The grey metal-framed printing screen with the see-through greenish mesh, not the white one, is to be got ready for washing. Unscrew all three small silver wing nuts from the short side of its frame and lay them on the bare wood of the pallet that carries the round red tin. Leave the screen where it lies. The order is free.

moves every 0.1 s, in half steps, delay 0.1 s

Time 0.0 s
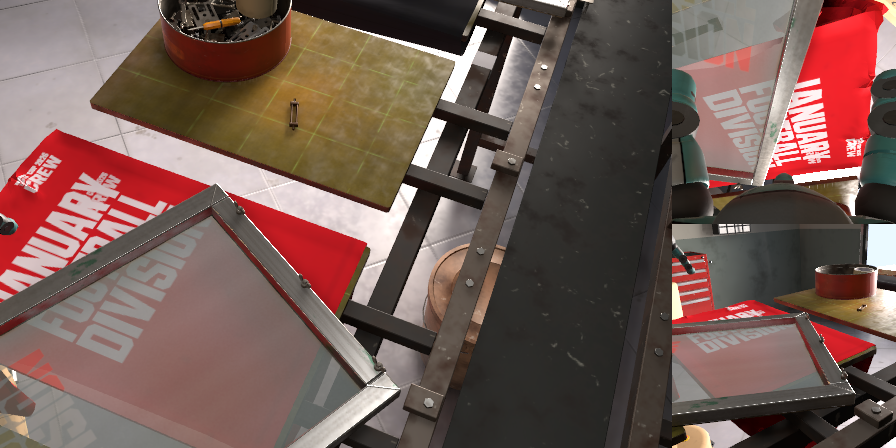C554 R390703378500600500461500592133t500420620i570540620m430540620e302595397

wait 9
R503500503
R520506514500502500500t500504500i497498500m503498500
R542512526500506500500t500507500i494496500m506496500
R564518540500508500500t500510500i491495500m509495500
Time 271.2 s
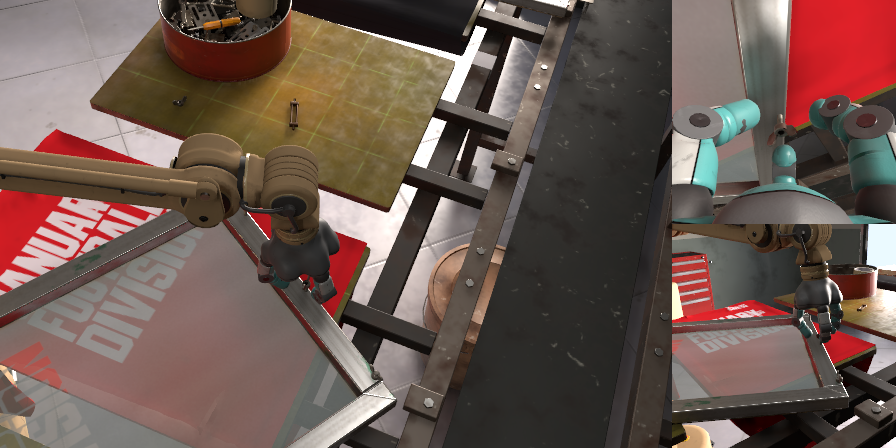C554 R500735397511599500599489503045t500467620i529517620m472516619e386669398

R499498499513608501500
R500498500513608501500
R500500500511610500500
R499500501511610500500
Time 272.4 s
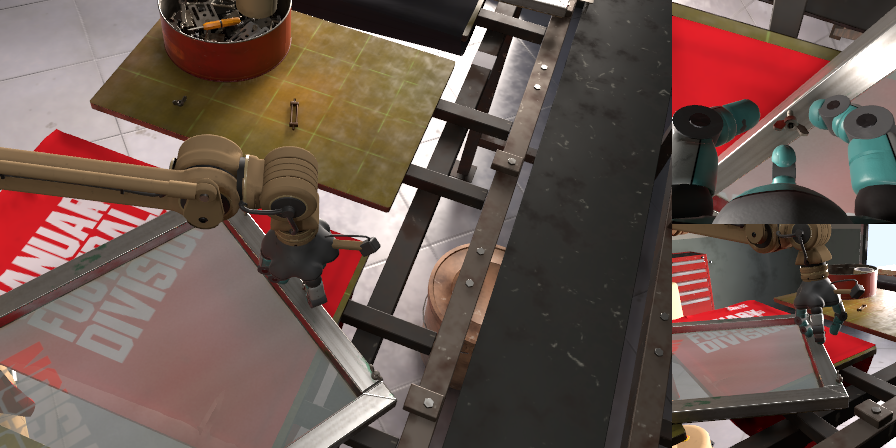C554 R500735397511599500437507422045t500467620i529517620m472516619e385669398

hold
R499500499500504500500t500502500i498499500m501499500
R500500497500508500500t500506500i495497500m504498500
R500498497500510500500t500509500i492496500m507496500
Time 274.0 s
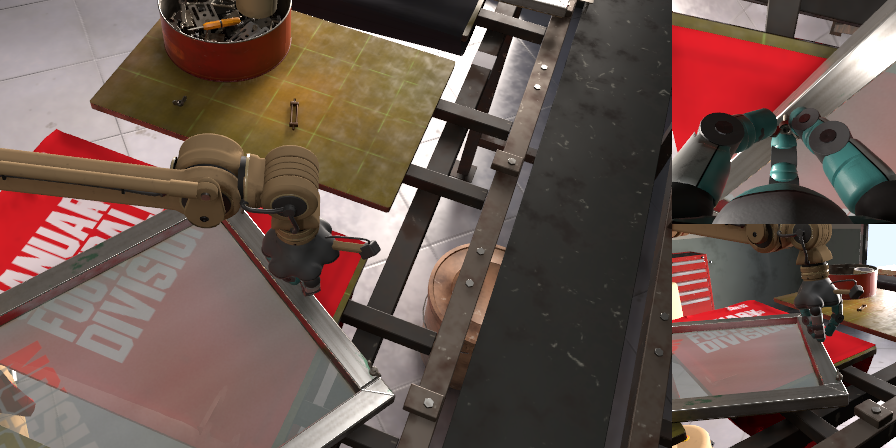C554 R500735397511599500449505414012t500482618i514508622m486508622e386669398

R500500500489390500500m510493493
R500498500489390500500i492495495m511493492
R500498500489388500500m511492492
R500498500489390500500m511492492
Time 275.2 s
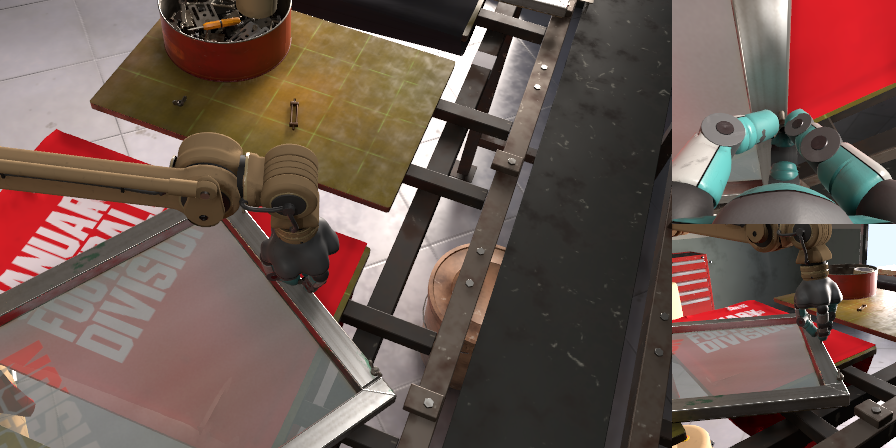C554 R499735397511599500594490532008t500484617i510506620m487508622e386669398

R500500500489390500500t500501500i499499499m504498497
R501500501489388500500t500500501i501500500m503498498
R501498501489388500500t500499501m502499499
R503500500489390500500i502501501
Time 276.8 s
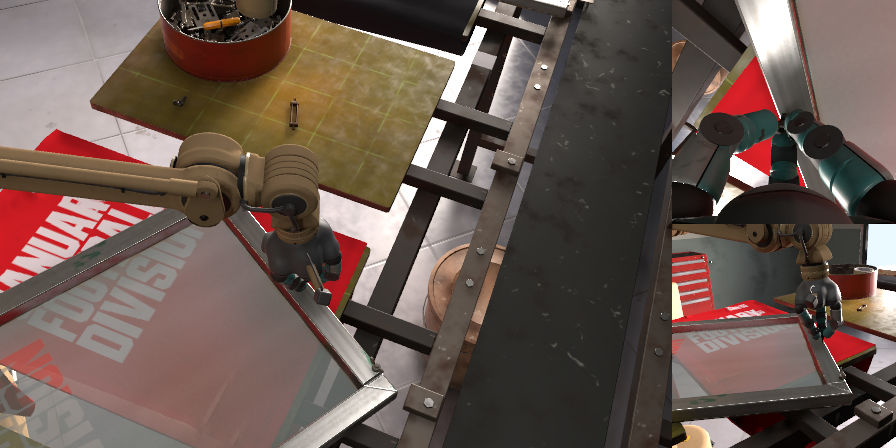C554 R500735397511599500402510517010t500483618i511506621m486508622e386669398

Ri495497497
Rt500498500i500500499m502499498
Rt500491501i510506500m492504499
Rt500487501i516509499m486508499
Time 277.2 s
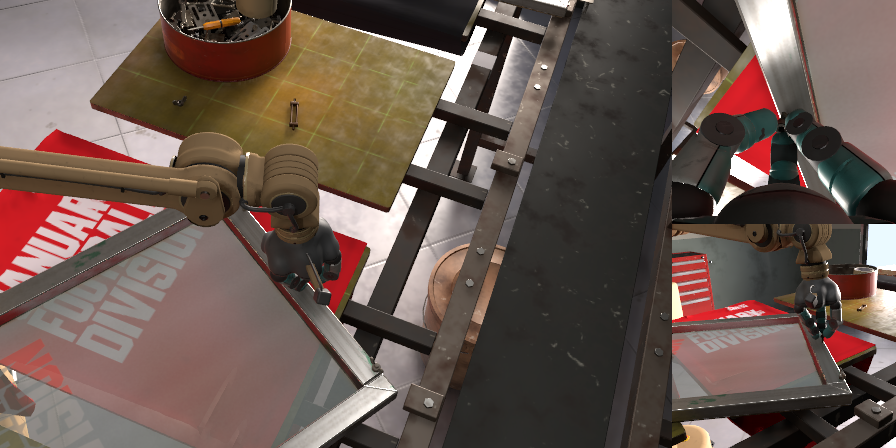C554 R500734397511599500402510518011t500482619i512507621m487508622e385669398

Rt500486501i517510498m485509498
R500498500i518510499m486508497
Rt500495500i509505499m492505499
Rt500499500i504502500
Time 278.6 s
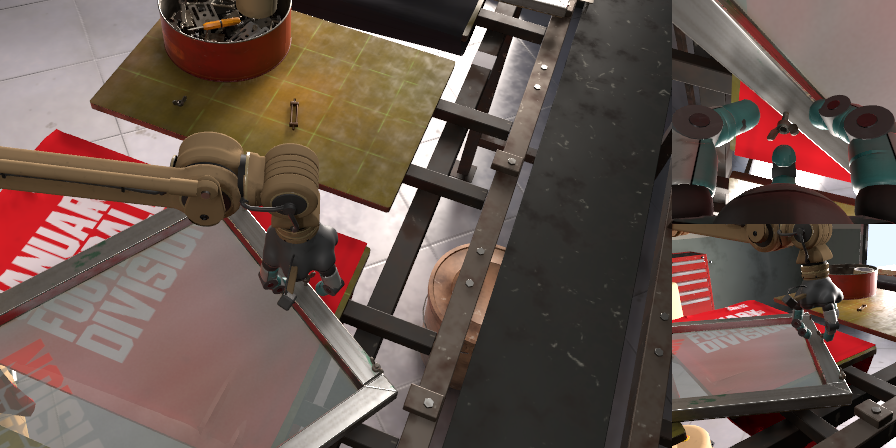C554 R500735397511599500428508569045t500467619i529517620m472516620e386669398

R499498501511602500500
R500500500511602500500
R499498499511602500500
R500498500511602500500
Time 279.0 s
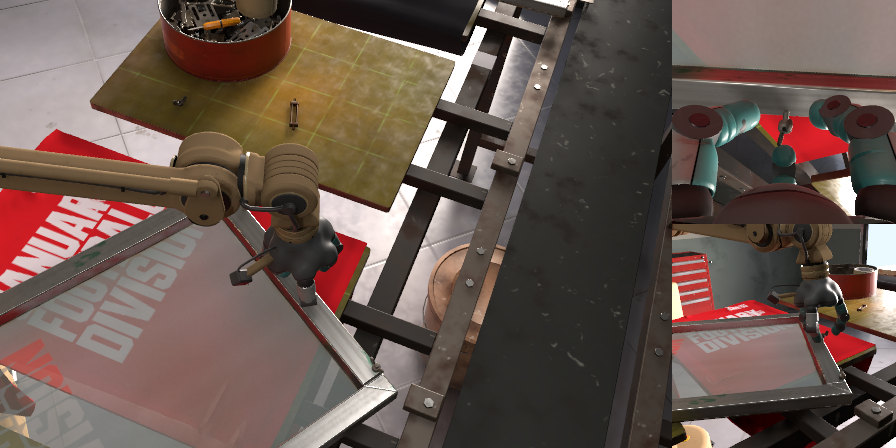C554 R500735397511599500495501600045t500467619i529517620m472516620e386669398

R500498500511602500500
R500500500511602500500
R499500499511604500500
R499500499511604500500
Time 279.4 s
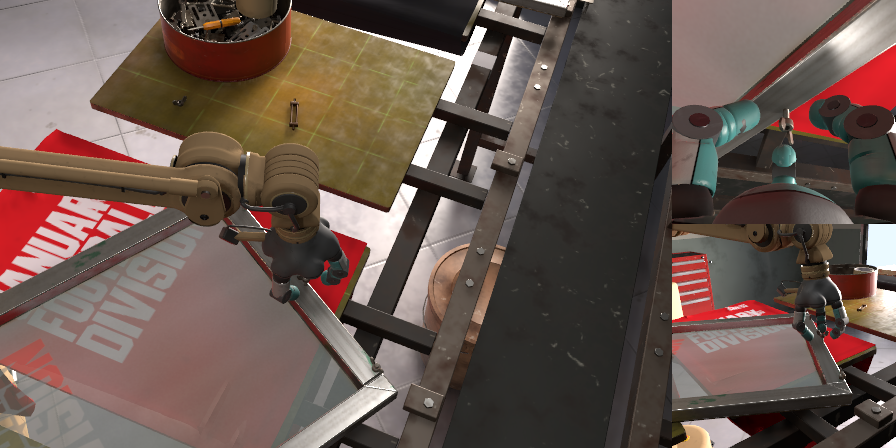C554 R500735397511599500572492569045t500467619i529517620m472516620e386669398

R500498500511602500500
R500498500511602500500
R499500501511604500500
R499500501511602500500
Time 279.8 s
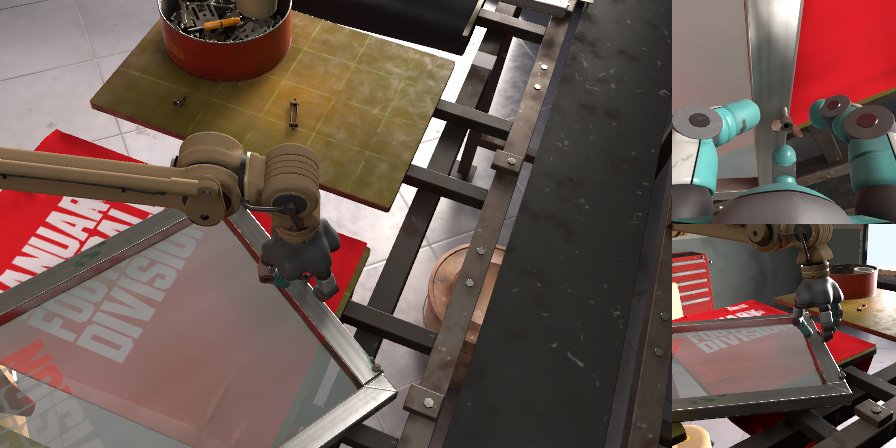C554 R500735397511599500599489500045t500467619i529517620m471516620e386669398

R500498500511602500500
R499498499511602500500
R499500499511604500500
R499500499510602498500
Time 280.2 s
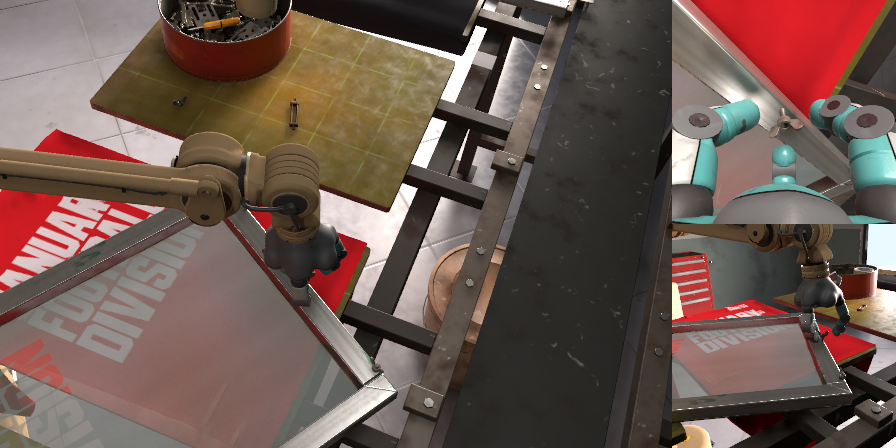C554 R500735397510599500572492431045t500467619i529517620m472516620e386670398

R500498500510596498500
R500498500507560498500
R500498500503522500500
hold
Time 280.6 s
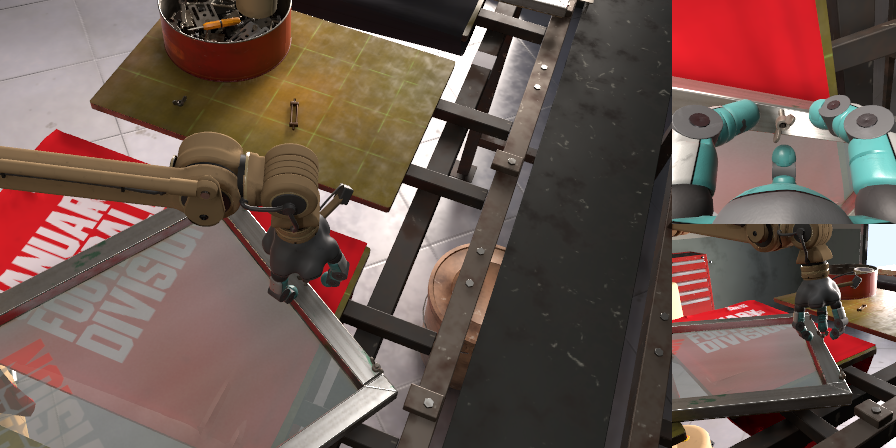C554 R500734397511599500534496406045t500467619i529517620m471516620e386669398

R499500501500500500500
hold
hold
R500498500500502500500t500502500i499499500m501499500
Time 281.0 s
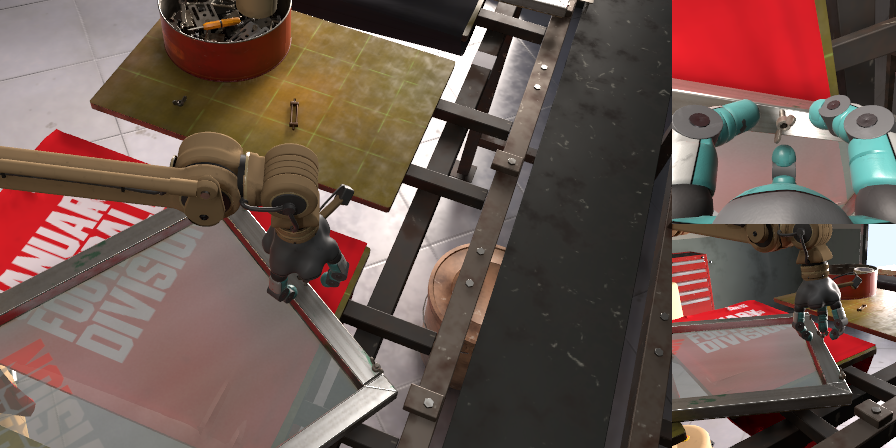C554 R500735398511599500533496406045t500467619i529517620m471516620e386669398

R500498500500504500500t500505500i496497500m504497500
R500498500500504500500t500508500i493496500m507496500
R499500499500504500500t500510500i490494500m510494500
R499500499500504500500t500511500i489494503m511494503
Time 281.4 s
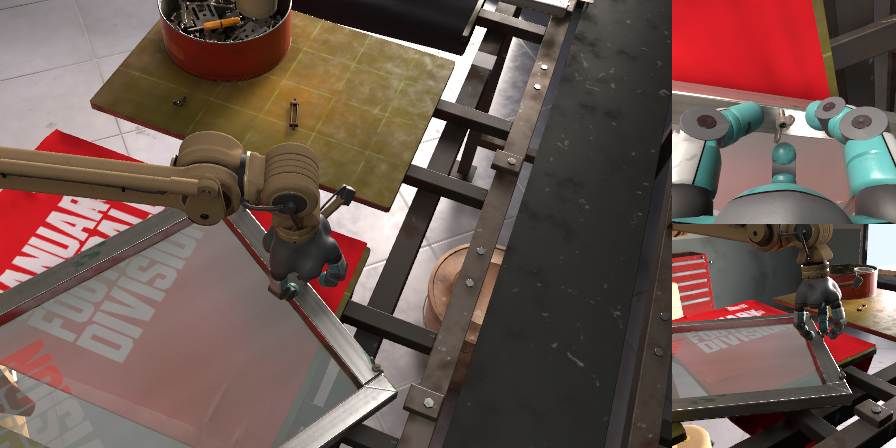C554 R500735398511599499531496405033t500474620i524514620m476514620e386669398

R500498500501504499500t500505500m507496502
R500498500501504499500t500504500m506496501
R500498500501506501500t500502499i494496498m506497498
Rt500504497i492495495m508495496
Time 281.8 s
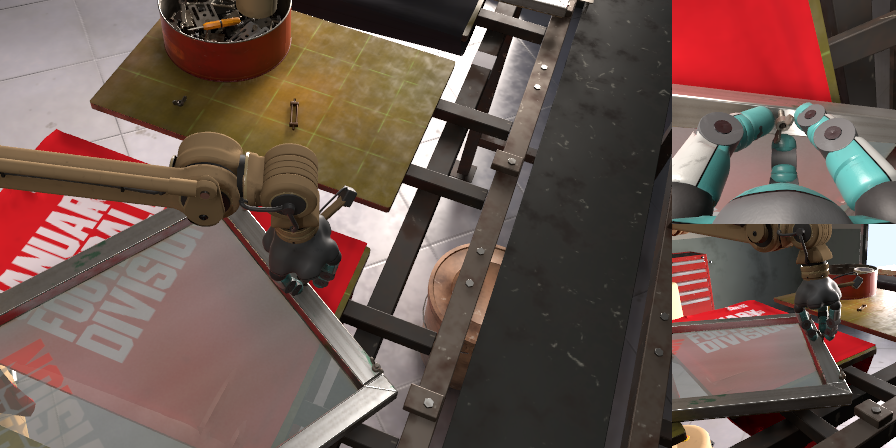C554 R500734397511599500527497404018t500481620i517510623m483510623e386670398

R500500500500496500500t500501499i497498499m503498499
R500500500496458499500t500500501i497498499m502499499
R499498501492414500500i500500501m498501501
R499498501489392500500t500500499i497498499m502499499
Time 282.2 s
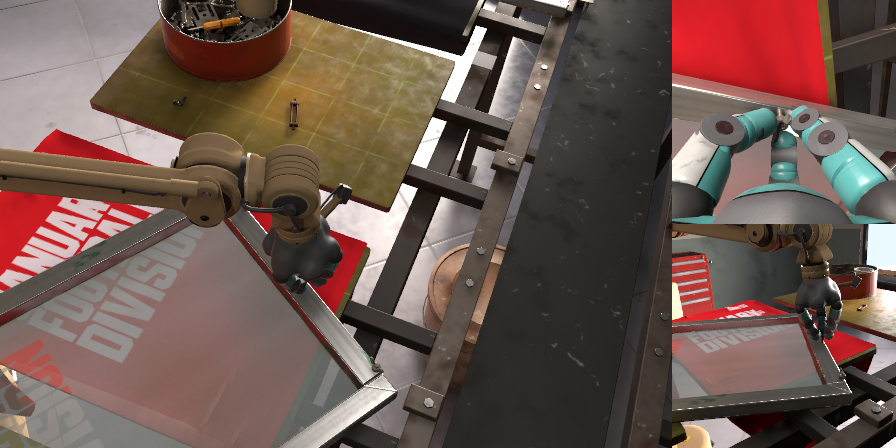C554 R500734397511599500555494416013t500482620i515508623m486508622e386670398

R499500501487388499500t500501500i501500500m499501501
R499500501487388499500t500500501
R499498501487388502500t500500501
R499498501487388502500i499499499
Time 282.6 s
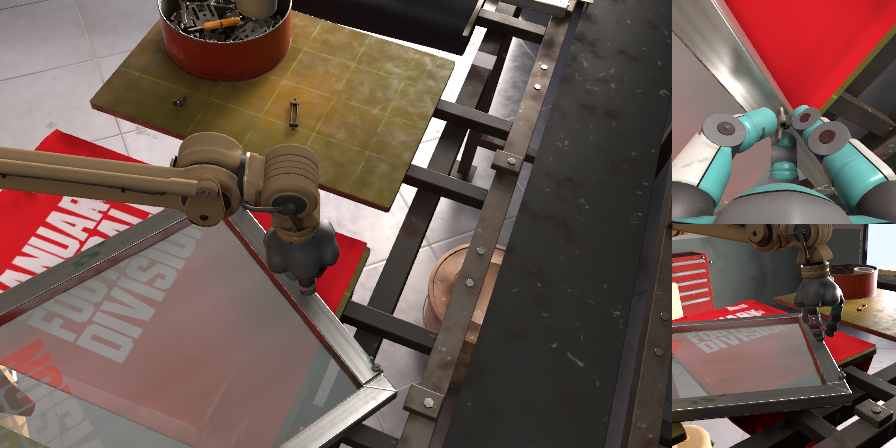C554 R500734397511599500598489484015t500482620i515509623m485509623e386670398

R497500500487388502500i497498499m501499499
R497498500489388500500
R499498499489388500500
R499500499487388499500i499499499m502499499
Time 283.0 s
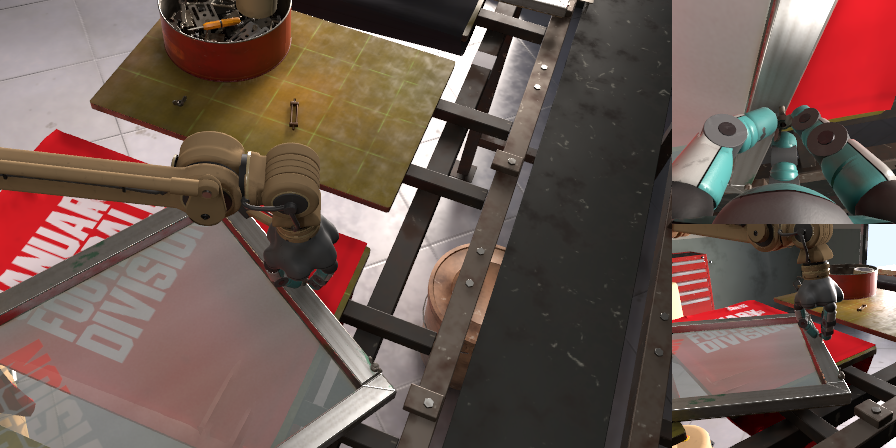C554 R500734398511599500578491562014t500482620i515509623m485508622e386670398

R499500499486388500500m501500499
R499498499486388500500i499500499
R499498499489386500500i499499498m501499498
R497498497489386500500i499500498
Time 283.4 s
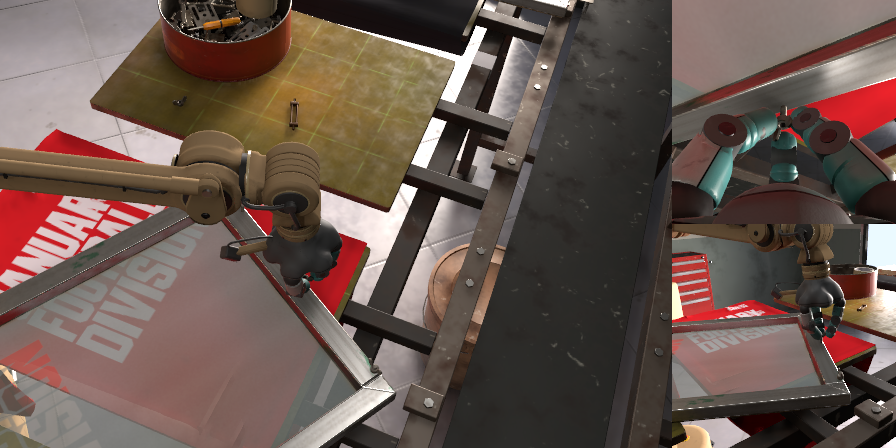C554 R500734398511599500518498598013t500482620i515508622m486508622e386670398

R497498497489388500500m501500500
R499498499487388499500i498499498m499501502
R500498500487388499500i496497497
R500498500486388500500i494496496
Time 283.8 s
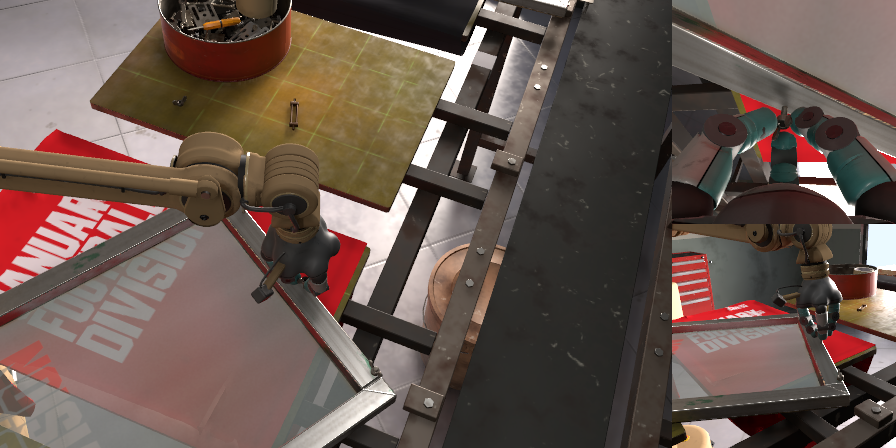C554 R500734398511599500440506580013t500482620i514508621m485508622e386669398

R500498500489396500500i492495495
R500500500494434500500i490494494
R500500500497474500500i489494493
Ri489494492
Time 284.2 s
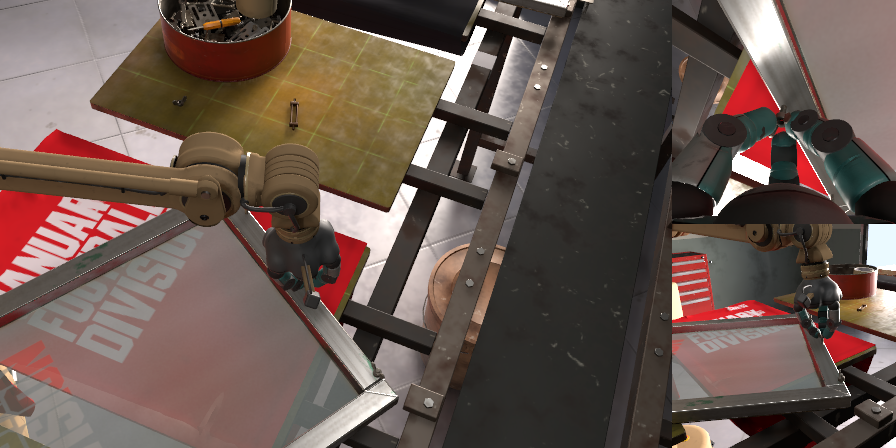C554 R500734397511599500405510531010t500482620i510506619m485509623e386670398

R501500501
Rt500499499i492496496m499501500
Rt500495499i502501501m494503497
Rt500490499i506504502m491505497
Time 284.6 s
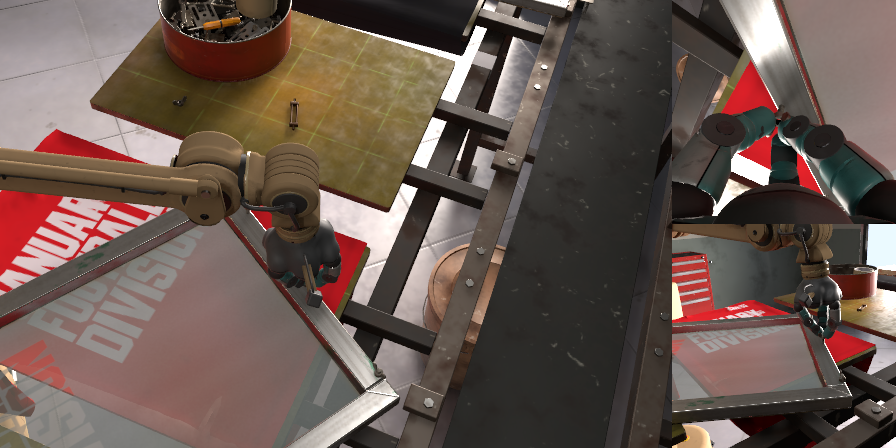C554 R500734397511599500405510530007t500480620i504503616m485508623e386670398

R501502501t500488499i514508503m487508498
R501502501t500489500i518511504m487508499
R501502501t500494501i520512504
R501500501501508499500t500497501i518510502
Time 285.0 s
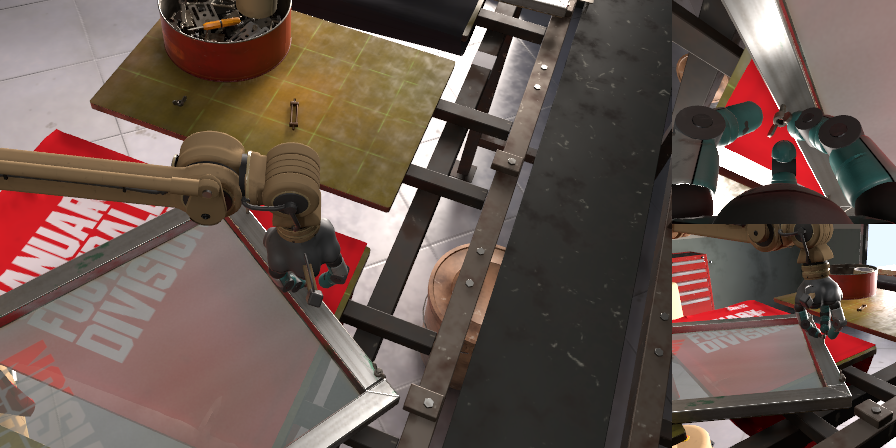C554 R500735398510599500405510530035t500468619i518511619m474515620e386671398

R499500501506544500500i511506501
R499498501508584500500i505503500
R500498500511602500500
R500498500511606500500
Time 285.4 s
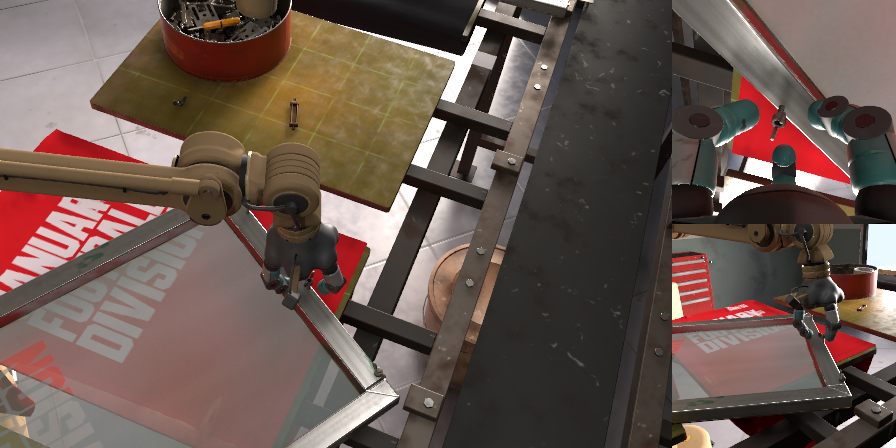C554 R500734398511599500432507573045t500467620i528516620m472516620e386671398

R499500499511606500500
R499500499511606500500
R500498500511606500500
R500498500511606500500
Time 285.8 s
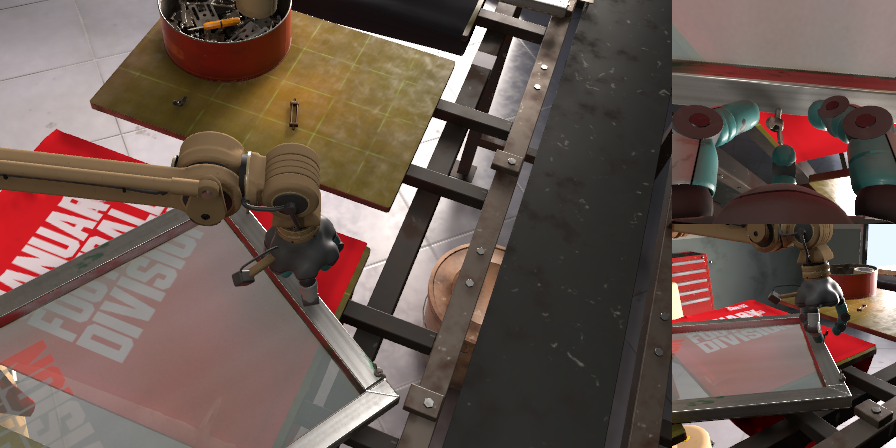C554 R500735398511599500493501600045t500467620i528516620m472516620e386670398

R499500501511606500500
R497500500511606500500
R499498499513606498500
R500498500514606500500
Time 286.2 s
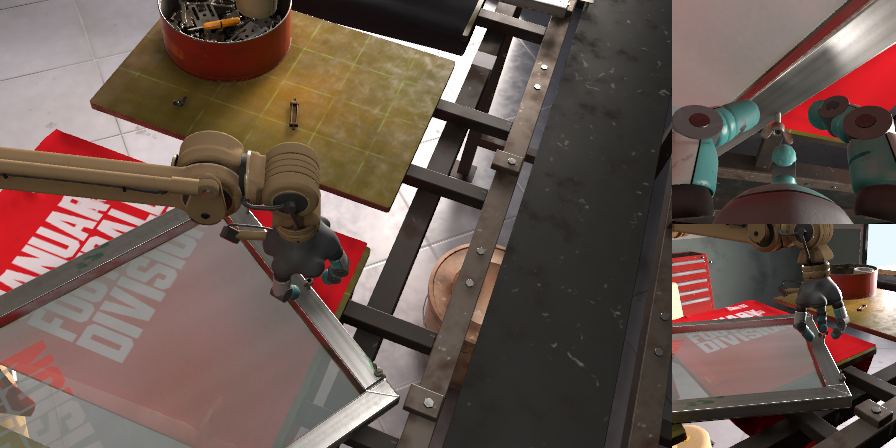C554 R500734398511599500572492569045t500467620i528516620m472516620e386669398

R500500500513606501500
R500500500511606500500
R500498500511606500500
R499498499511600500500
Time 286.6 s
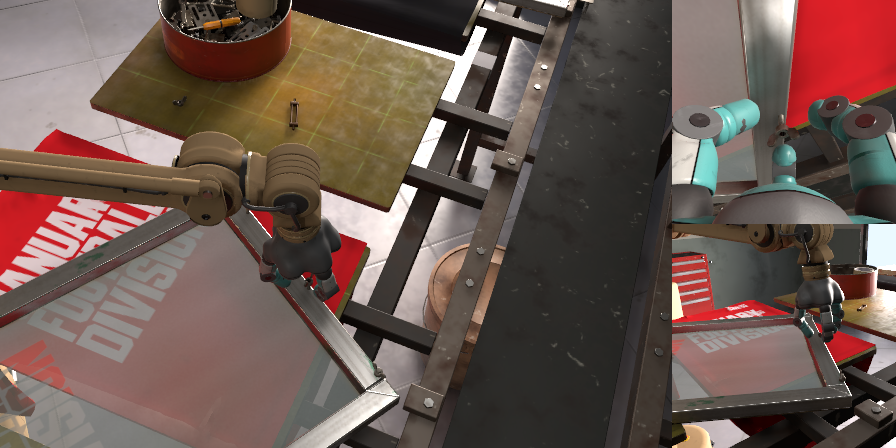C554 R500734398511599500599489497045t500467620i528516620m472516620e386670398

R499500499507564501500
hold
hold
hold
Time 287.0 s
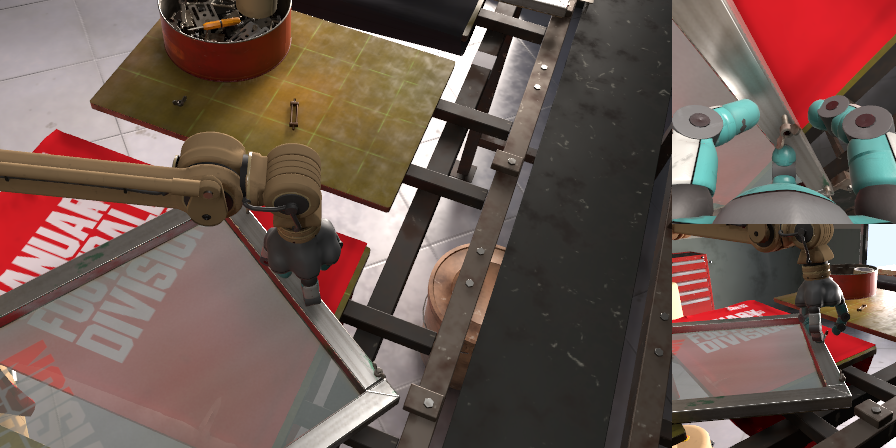C554 R500735398510599500595490469045t500467620i528516620m472516620e386671398

hold
R501500499501504499500t500502500i499499500m502499500
R501500499501510499500t500506500i496498500m505497500
R500500497501512499500
R501500499500512500500t500506500i496497500m505497500
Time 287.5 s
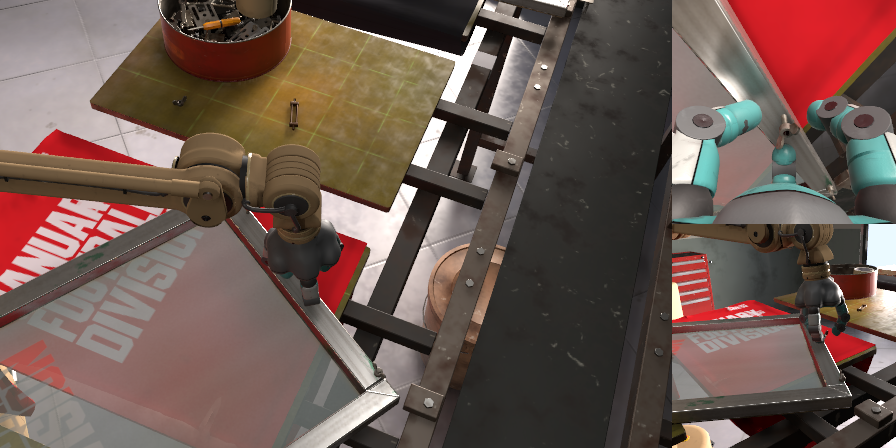C554 R500735398511599500593490464038t500471620i526515620m474515620e386671398

R503500497500510500500t500506500i495497500m505497500
R503500497501510499500t500506500m505497500
R501502496501512499500t500506500i495497500m505497500
R500500497503512500500t500506500i495497500m507496503
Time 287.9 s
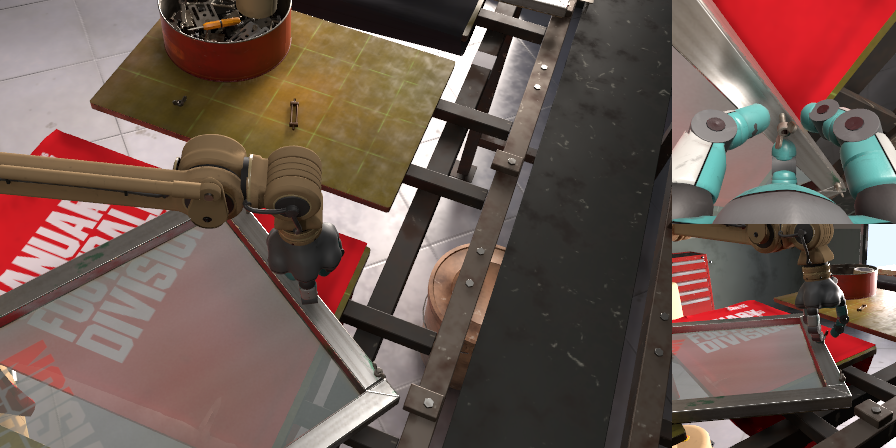C554 R501735397511599500589490456027t500478620i522513620m479512620e386672398

R501500499501510501500t500506500i494497503m507496502
R503502497500510500500t500506499i494496502m508496499
Rt500506499i493496500
Rt500506499i493496498m505497497
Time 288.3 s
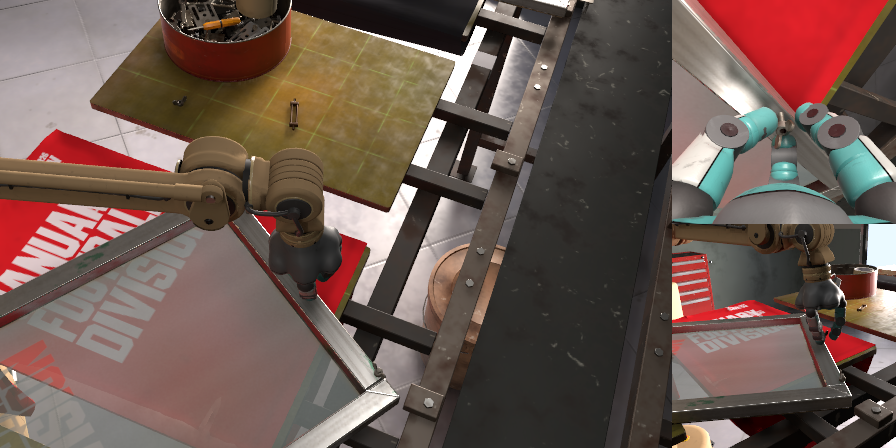C554 R501736396511599500586490450014t500484620i517510623m485509623e386675398

Rt500502500m500500501
R499498501500494500500t500502499i498499499m502499499
R500498500496458499500t500505496i494496496m508496496
R499498499492420500500t500508494i490494493m512493492
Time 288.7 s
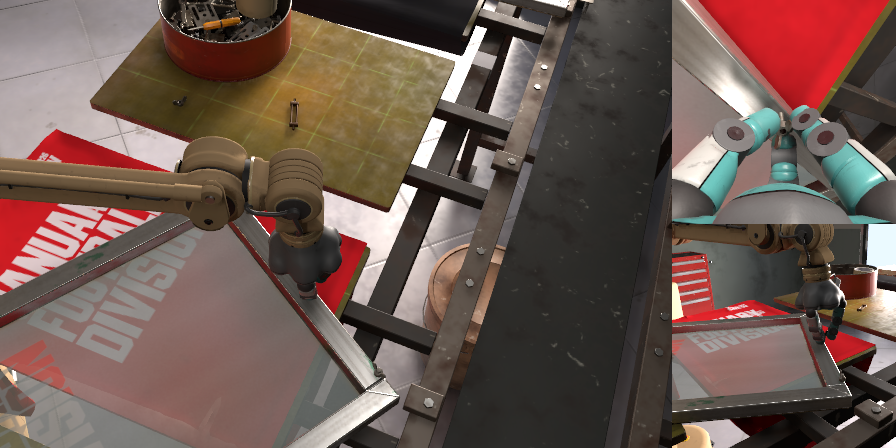C554 R501735396511599500589490455013t500485620i515509623m484509623e386675398

R499498499489400500500t500507496i492495495m510494494
R500498500489396500500t500507495i491495494m510494494
R497496500489396500500t500508495i490495494m510494494
R497496500487398499500t500509494i490494493
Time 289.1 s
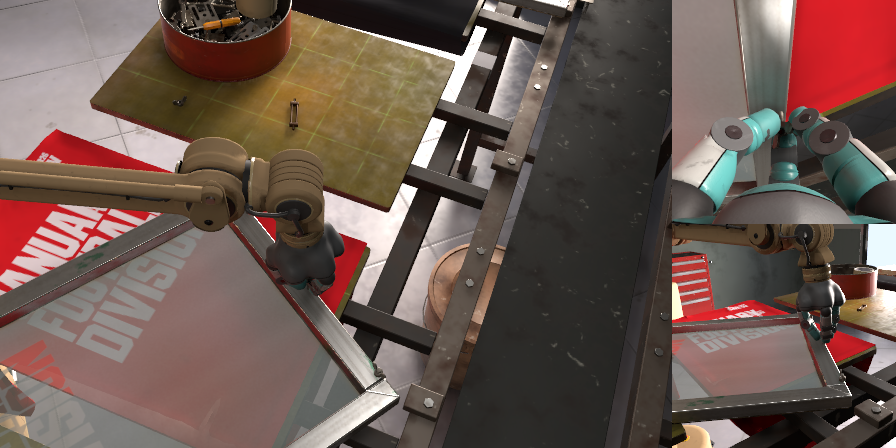C554 R501735397511599501593489535009t500485620i514508622m487507622e386675397

R499498499487396499500m509494493
R499496499486396500500
R499496499487396502500
R499498499489396500500
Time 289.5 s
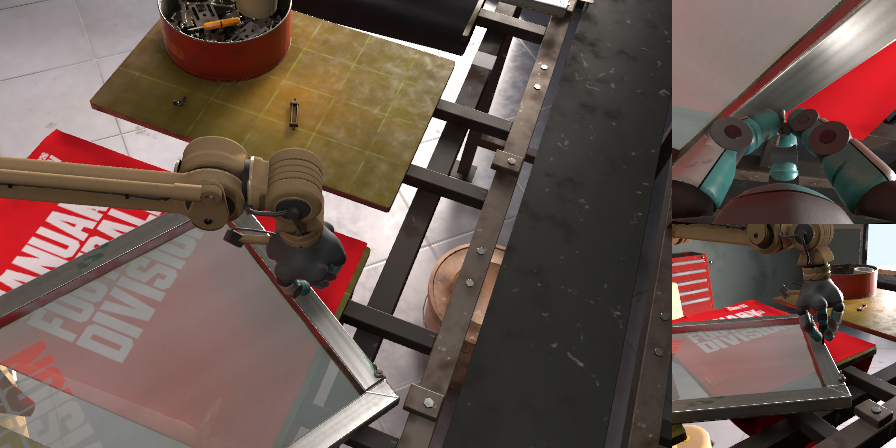C554 R501735396511599500552494585008t500485620i512507621m488507621e386674398

R500500500489396500500i493495495m508495495
R499500501489398500500
R499498501489396500500i493495495m508494494
R500498500487396499500i493495495m508494494
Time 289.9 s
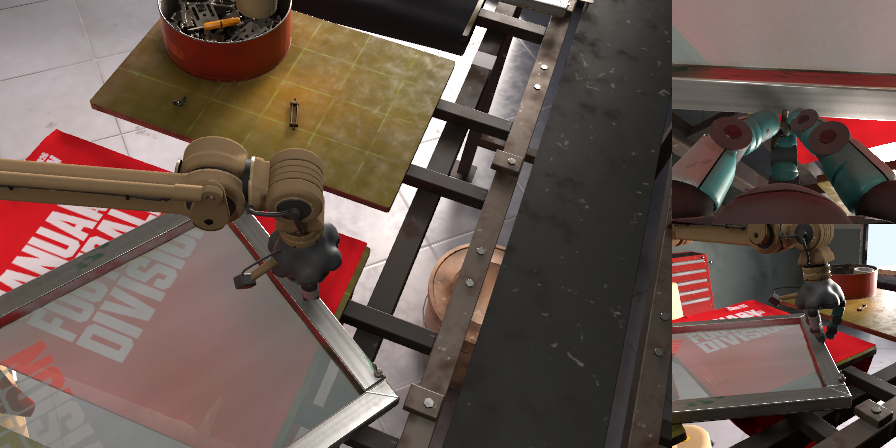C554 R501735396511599500478502598008t500485620i512507621m488507621e386676398

R500498500487396499500i493495495m508494494
R500498500489404500500i493495495m507494494
R499496499494440500500i494495495m507494494
R499496499497478500500i494495495m507493494
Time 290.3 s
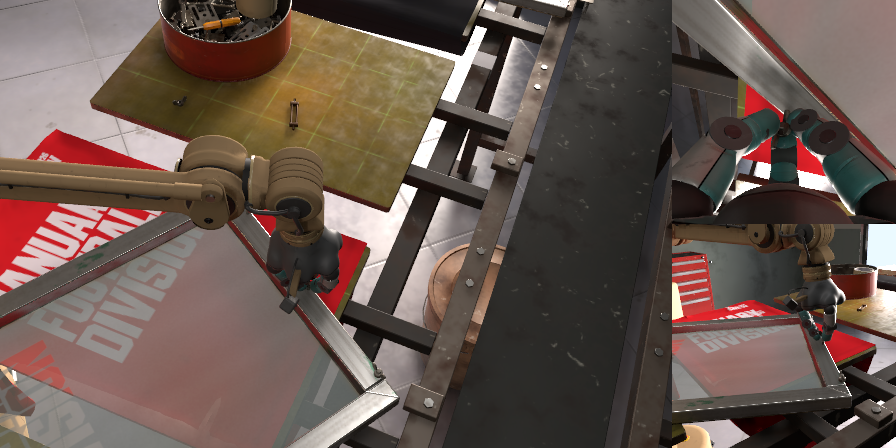C554 R501735396511599500419509558008t500485620i512507621m488507621e386675398

R500494500i494495496m507493495
R499492501500500500500t500508495i498497498m503495497
R499490501i498496498m503495497
R499490499i497496498m503495497
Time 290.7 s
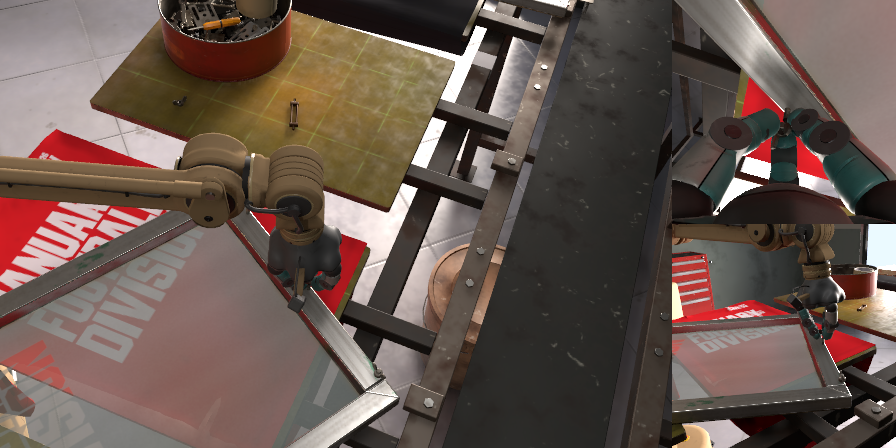C554 R501734396511599500418509556009t500485620i513507621m488507621e386675398

Ri497496498m503495497
R500496500i497496498m503495498
Ri497496497m503495497
Rt500509494i497496497m504494497
